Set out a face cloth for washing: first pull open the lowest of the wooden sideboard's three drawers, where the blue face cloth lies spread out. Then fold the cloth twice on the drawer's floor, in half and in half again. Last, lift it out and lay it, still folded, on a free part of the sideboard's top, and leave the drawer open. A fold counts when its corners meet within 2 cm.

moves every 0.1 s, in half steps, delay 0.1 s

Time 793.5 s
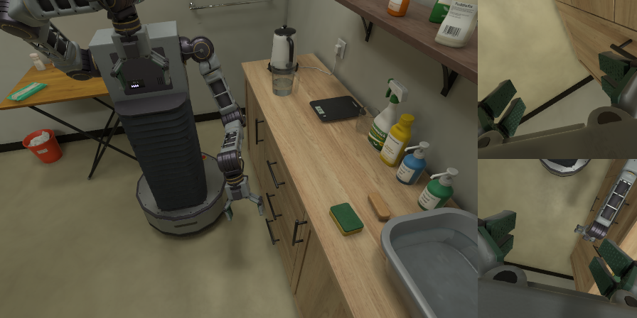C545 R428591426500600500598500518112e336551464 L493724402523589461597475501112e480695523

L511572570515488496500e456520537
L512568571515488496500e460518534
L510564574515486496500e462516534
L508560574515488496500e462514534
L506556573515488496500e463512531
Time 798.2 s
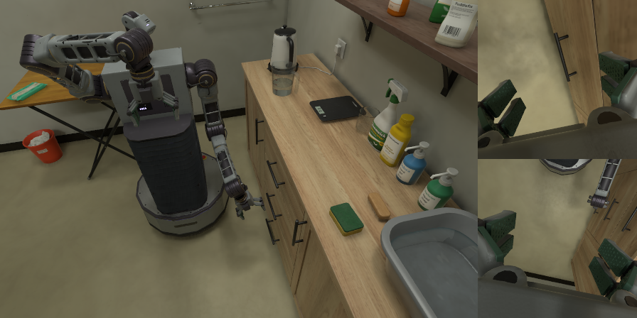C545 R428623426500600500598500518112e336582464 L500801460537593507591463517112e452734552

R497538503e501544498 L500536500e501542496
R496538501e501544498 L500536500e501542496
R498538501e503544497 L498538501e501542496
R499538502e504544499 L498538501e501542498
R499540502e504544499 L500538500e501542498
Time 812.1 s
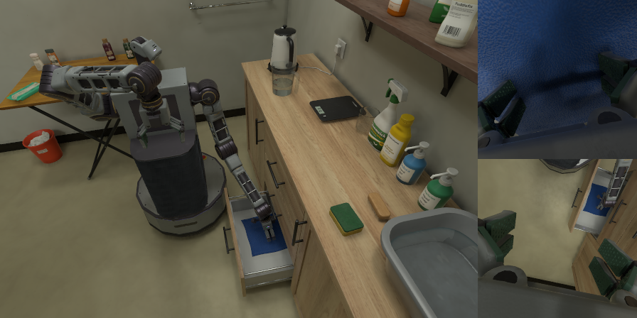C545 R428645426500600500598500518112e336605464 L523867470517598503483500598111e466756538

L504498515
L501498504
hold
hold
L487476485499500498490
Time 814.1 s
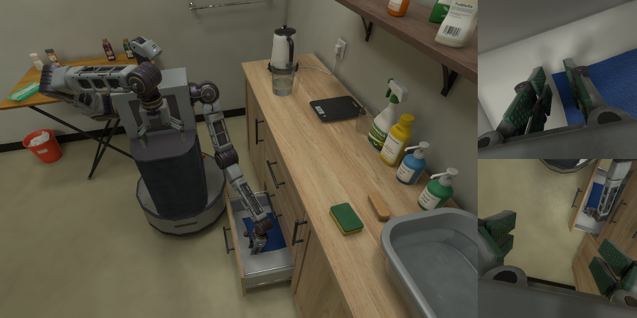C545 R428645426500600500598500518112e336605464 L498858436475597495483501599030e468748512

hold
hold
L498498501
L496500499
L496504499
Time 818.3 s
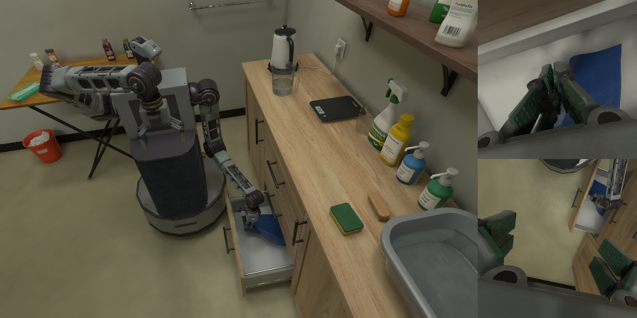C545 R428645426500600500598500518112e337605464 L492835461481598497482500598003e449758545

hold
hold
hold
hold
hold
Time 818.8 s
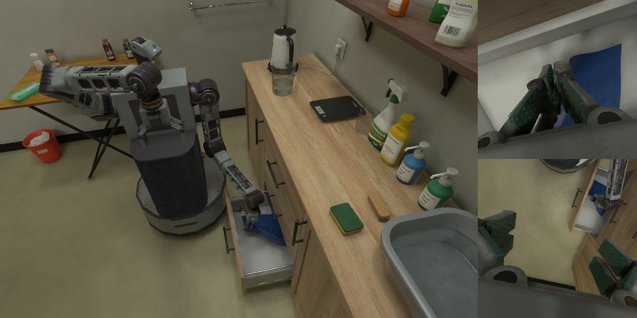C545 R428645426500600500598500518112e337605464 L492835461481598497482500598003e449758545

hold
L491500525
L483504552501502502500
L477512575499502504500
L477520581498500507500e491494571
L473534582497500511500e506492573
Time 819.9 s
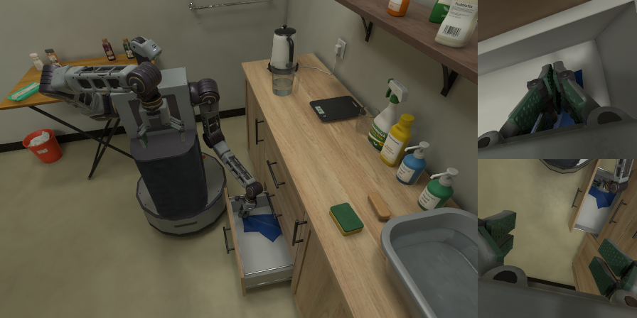C545 R428645426500600500598500518112e336605464 L484848489465594494483500598003e446756564

L495540512498500509500
L496532509499500504519
L497518505
L499504502500500500500
hold
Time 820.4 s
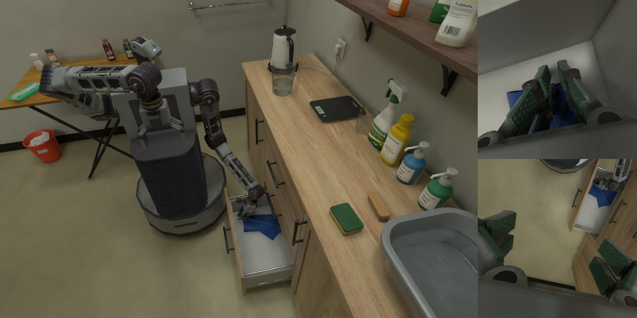C545 R428645426500600500598500518112e336605464 L482859492459591493483500598022e449756562

hold
hold
L498474499
L499452496500498500520
L505444488503494495500
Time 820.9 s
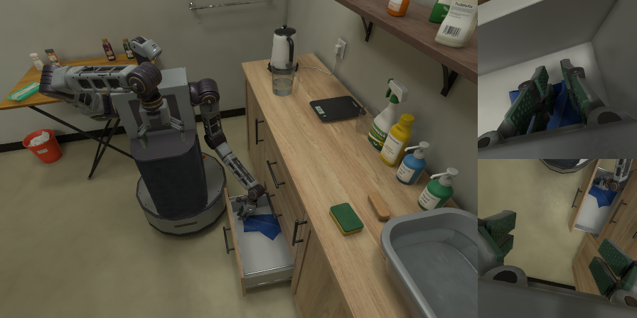C545 R428645426500600500598500518112e336605464 L482856492459591493482500598022e449756562

L510448483504490491534
L510456476504488486500
L511464472506488484519
L517466466507486481500
L522468461509486479526
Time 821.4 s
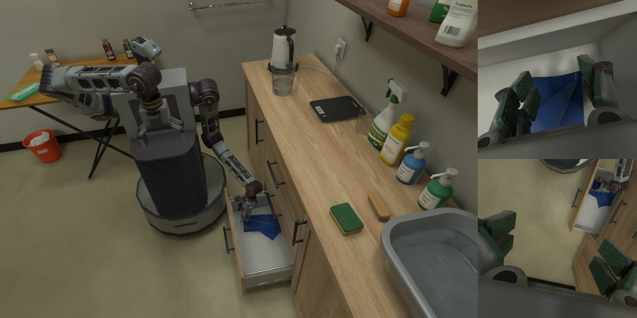C545 R428645426500600500598500518112e337605464 L485845486470595493473498596075e444756564

L523468456508488477500
L526470453508488477521
L530470452508488475500
L532472452506488476511
L527476461505492480500
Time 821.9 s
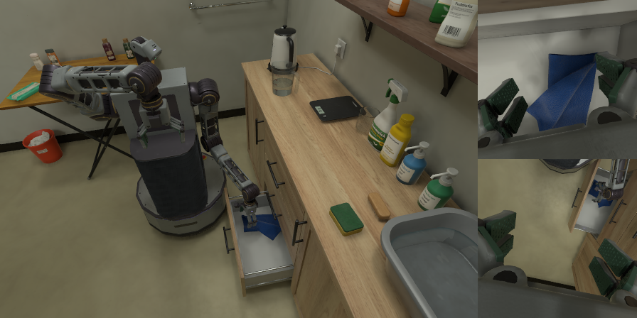C545 R428645426500600500598500518112e337605464 L492837474491600498461498592108e443757557

L517484472504494486500
L509492487502496491500
L503494495
hold
hold
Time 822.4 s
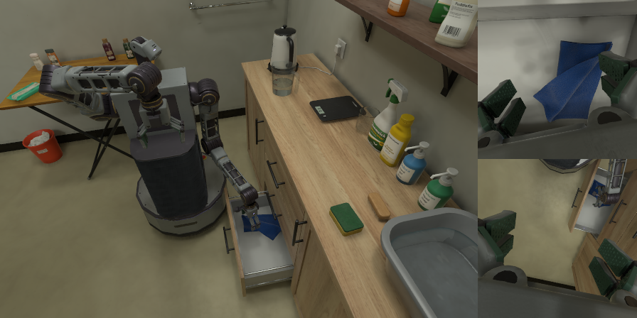C545 R428645426500600500598500518112e336605464 L496835469500600500458500591112e444757552

L508500498499510496492
L519504495500520492479
L530508489499528490500
L538510487499534488478
L540510487498536486500
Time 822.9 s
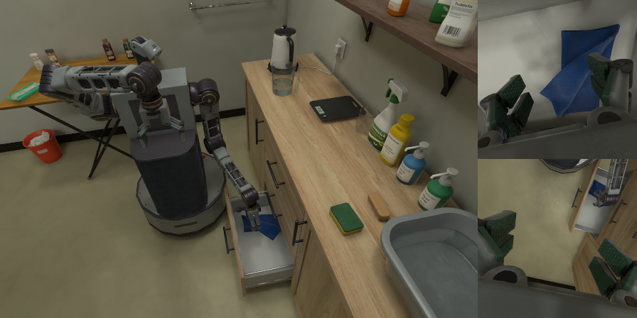C545 R428645426500600500598500518112e336605464 L500837467506600499473502596089e448757553

L540510487498536486482
L540510487498536484500
L540512487500534484483
L538514487501534481500
L536514488500534479484
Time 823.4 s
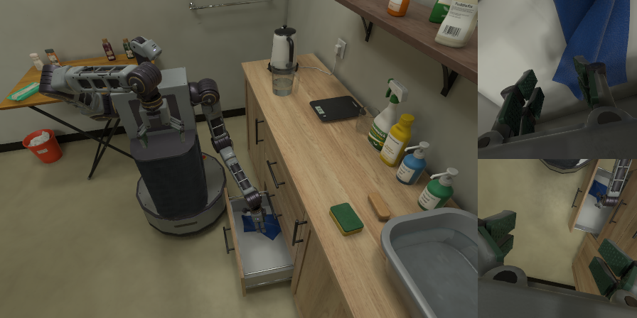C545 R428645426500600500598500518112e336605464 L511841463518598495506504600052e458757554

L534514488500534479500
L532512489500532479486
L528516490500532479500
L526518489501534481500
L526522491501536483500e538494502
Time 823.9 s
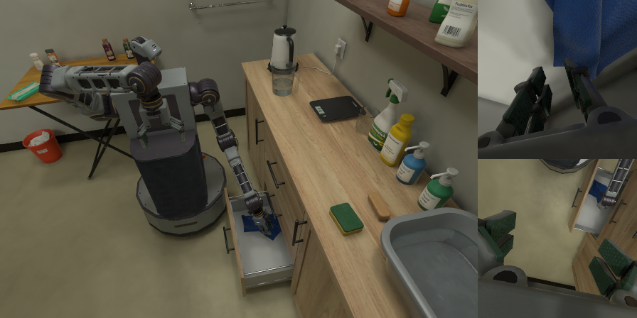C545 R428645426500600500598500518112e336605464 L520846460534593487537499593030e466756554

L525524491502536485500
L521528494500530494500
L519528493498524501500
L517530495498516507500
L514528498497510511500
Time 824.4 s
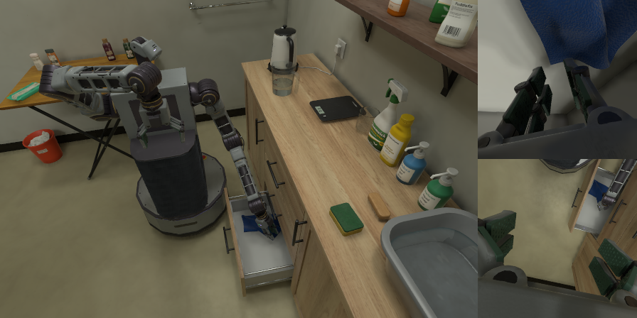C545 R428645426500600500598500518112e336606464 L526854458535591478561496579030e475754554

L508516500
hold
hold
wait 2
L500502500
L499506498
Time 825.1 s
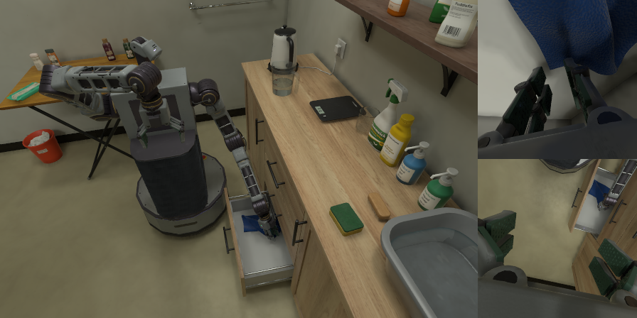C545 R428645426500600500598500518112e336605464 L527858457531592476563499578030e478753552

L501506498
L501506498
L500508500
L498508501
L500508500
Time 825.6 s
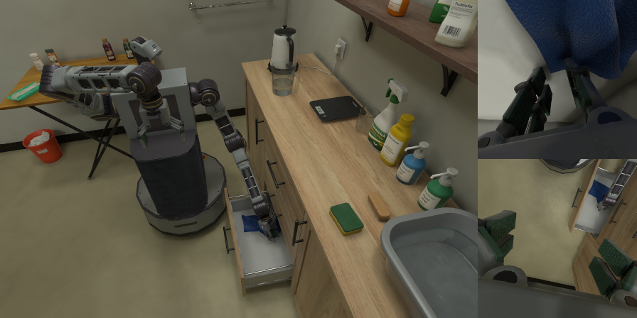C545 R428645426500600500598500518112e336606464 L528861457531592476563499578030e478753549

L500506500
L499496502
L499496502
hold
hold
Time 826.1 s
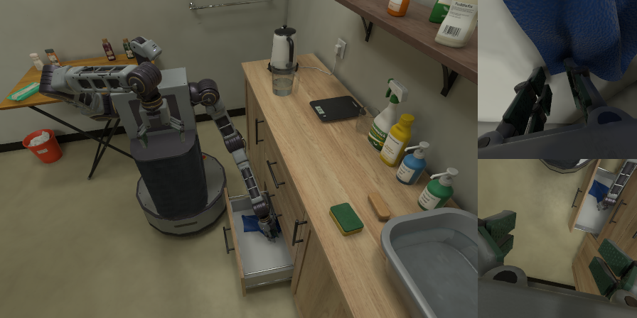C545 R428645426500600500598500518112e336606464 L527862457531592476563499578030e478753549

hold
hold
L503500503
L504502505498500501470
L504502505
L504502505
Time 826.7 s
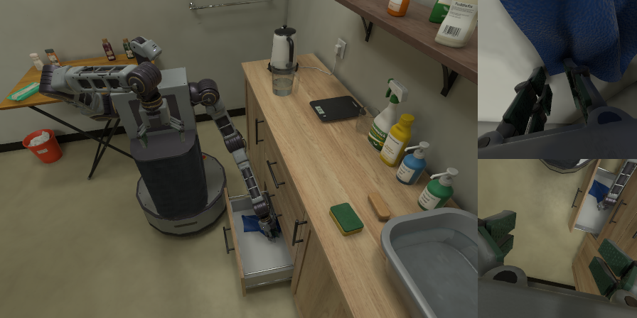C545 R428645426500600500598500518112e336606464 L528862458530592476563500578026e478753549

hold
hold
hold
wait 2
L498476507504496493500
L497450513506492486500
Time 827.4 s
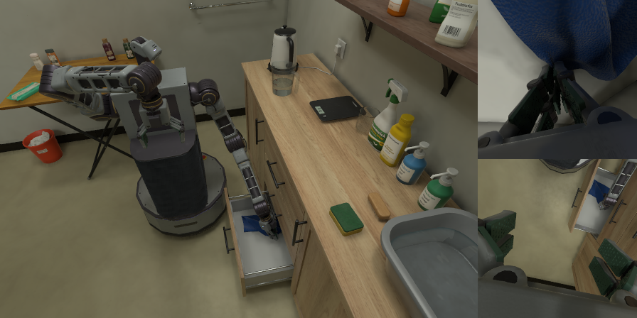C545 R428645426500600500598500518112e336606464 L529862458530592476563500578003e478753549

L499430527509488479500
L506424542511486474500
L508432558510484470500
L512444571510484470500
L515464583512482470500
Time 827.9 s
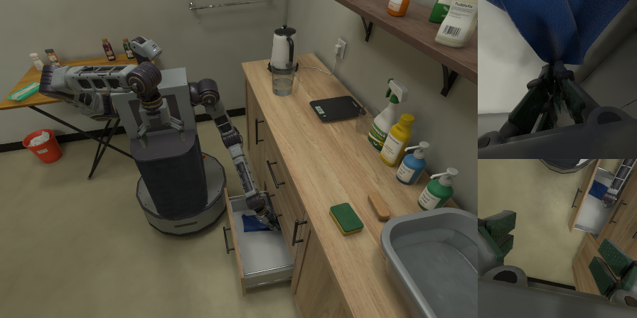C545 R428645426500600500598500518112e336606464 L529847467549586486553483583003e472754561

L516482587510482470500
L516506587509482475500e485496527
L519524582507484481500
L518538565506486498500
L515542548502486516500
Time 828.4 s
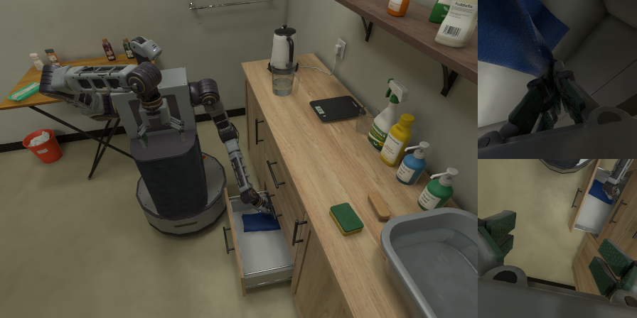C545 R428645426500600500598500518112e336606464 L534845489568574502535466587003e467753570

L512540530500488521500
L510538520499492519500
L508536512500492515500
L507532509501492510519
L501518504500496506500
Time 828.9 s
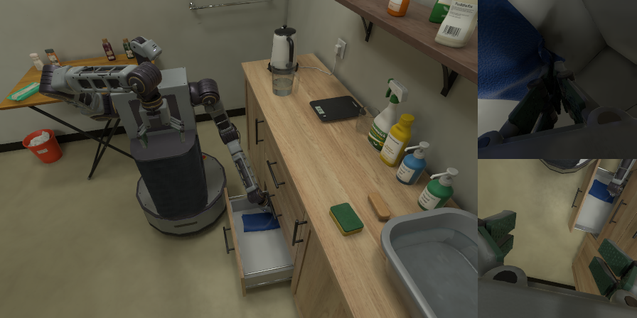C545 R428645426500600500598500518112e336606464 L537857497556583509532469590003e469753567

hold
hold
hold
hold
L498480501501500489500
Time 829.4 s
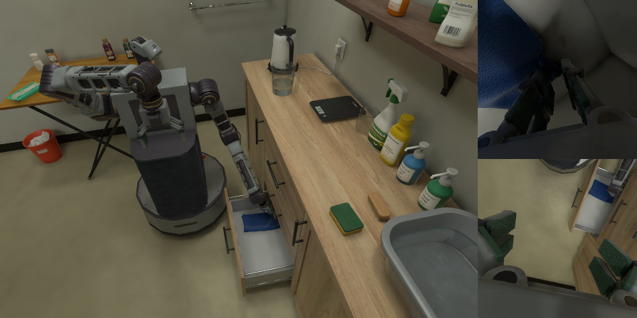C545 R428645426500600500598500518112e336606464 L537859497553584509531470590022e470754566

L493460498503498481517
L481446497500492484500
L467442495496486493534
L458446491490482507500
L453456488486480518520
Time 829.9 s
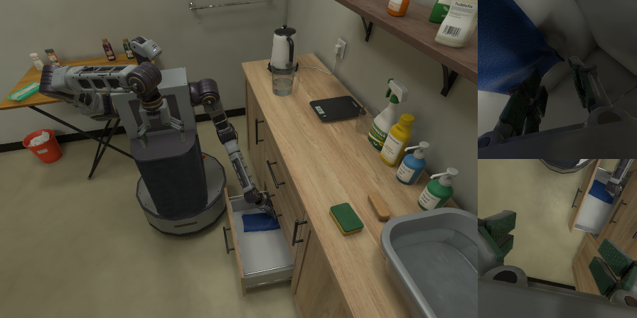C545 R428645426500600500598500518112e336606464 L534850497560579512523468592053e465754569

L451464487485480527500e480500510
L446470486486482531519
L446472486486484533500
L442474485487486535517
L435476483487486535500
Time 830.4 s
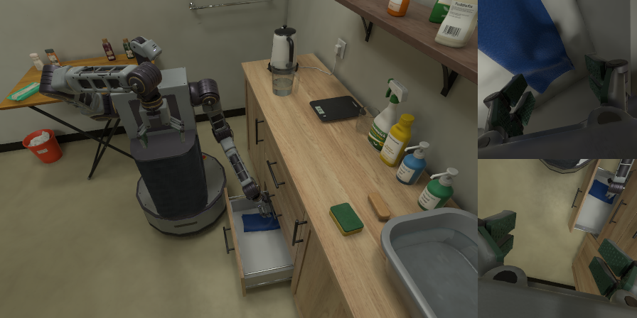C545 R428645426500600500598500518112e337606464 L520841493538592510512485598085e458754573

L424476482489486534515
L419476479490486532500
L422478480490486530508
L437482482492488525500
L457486489494492516500
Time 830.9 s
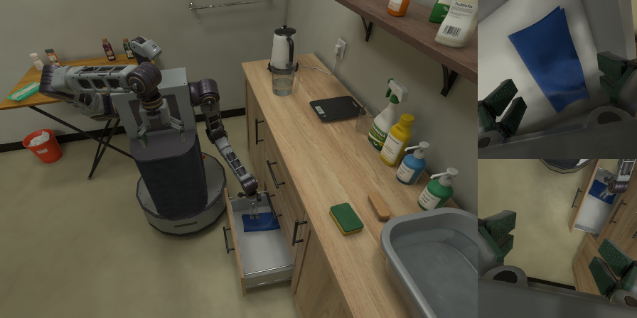C545 R428645426500600500598500518112e337606464 L501835488508600502502497600112e449754572

L479492493
L492496500499500504500
L498496501501500502500
hold
L500498500500502500494
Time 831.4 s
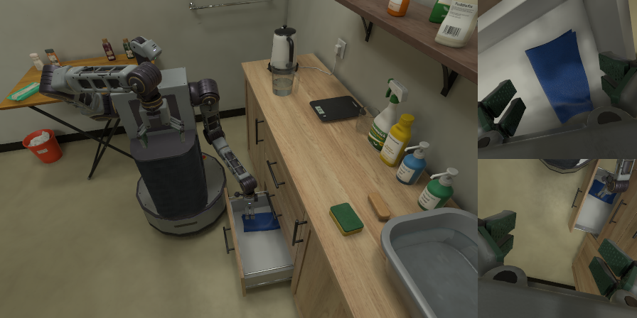C545 R428645426500600500598500518112e337606464 L495834487500600500498500600112e446754571

L498500501500510500500
L496504499499520498485
L494506500499530498500
L494508500500536500488e535496513
L494510500500538500500
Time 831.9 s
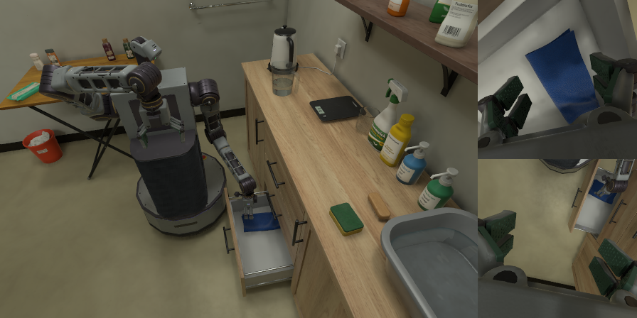C545 R428645426500600500598500518112e337606464 L494835486501600500512500599097e448754572

L494512500500538500489
L491510498500538500500
L491510498500538500489
L491512498500538500500
L492512500500538500489
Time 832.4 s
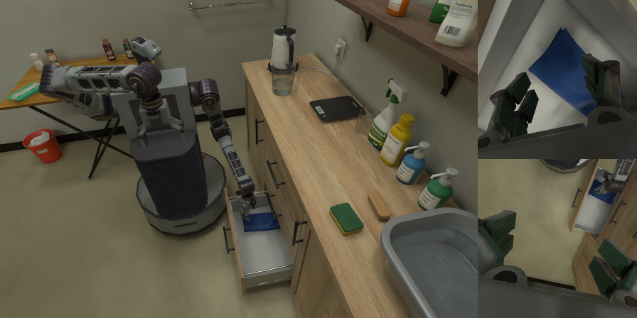C545 R428645426500600500598500518112e336605464 L493839486501600500546500589070e457753575

L491512498500538500500
L493512498500538500489
L491514498500536500500
L492514500498536501489
L494514500498538501500
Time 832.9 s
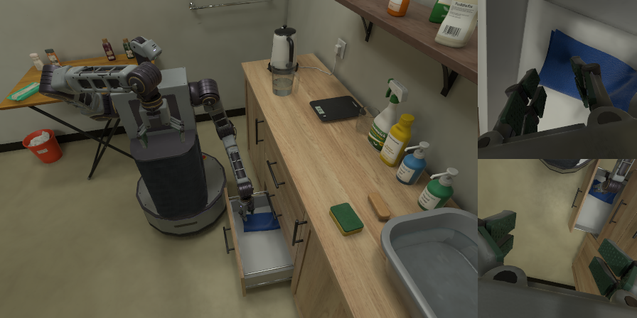C545 R428645426500600500598500518112e336605464 L490843486501600500574499568049e465752576

L494516500500538500494
L493518498500538500500
L493518498500538500500
L494518500500538500500
L496518499500538500500
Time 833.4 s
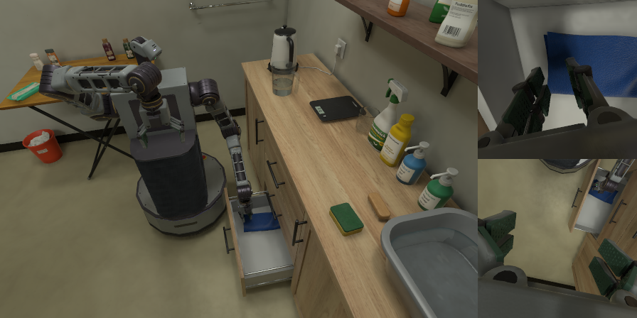C545 R428645426500600500598500518112e336605464 L489849485500600500593500538035e472750575

L496522499500532500500
L496524499500526500500
L496530499498520501500
L498530501498514501500
L498520501500508500500
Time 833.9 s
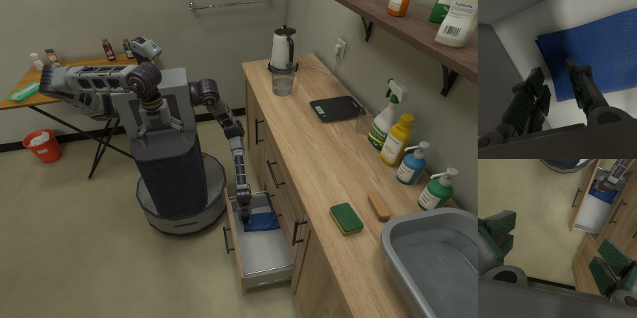C545 R428645426500600500598500518112e336605464 L488856485500600500599500511035e477750572

hold
hold
hold
hold
L500502500
L498506501
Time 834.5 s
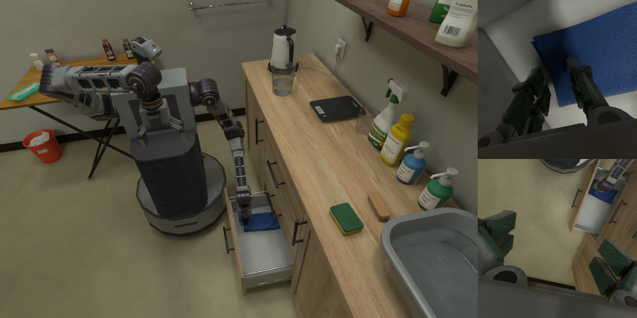C545 R428645426500600500598500518112e336605464 L487859485500600500600500507035e477750571

L496508501
L496508501
L498508501
L500508500
L500510500
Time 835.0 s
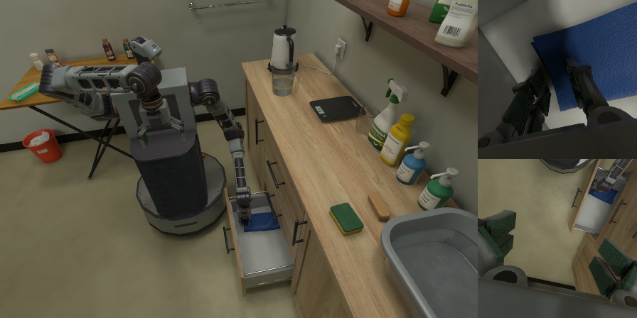C545 R428645426500600500598500518112e336605464 L487862485500600500600500507035e476751570

L498510501
L500496500
hold
hold
hold
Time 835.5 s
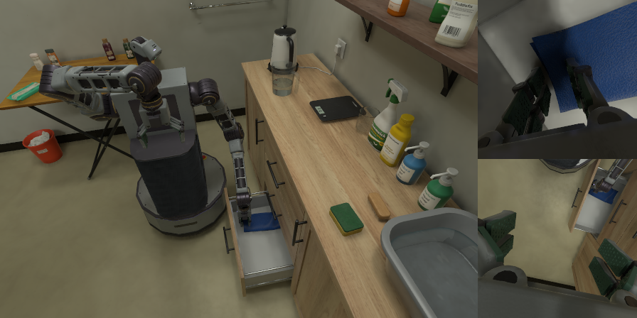C545 R428645426500600500598500518112e337606464 L487862485500600500600500507035e476751569

hold
hold
L501502502
L502506501500500500465
L504504501
L505504503
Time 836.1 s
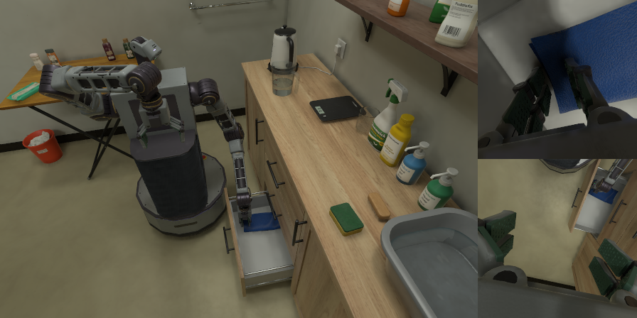C545 R428645426500600500598500518112e336605464 L488863485501600500600499507030e476751569

L499504502
hold
hold
L499478502
L503450503
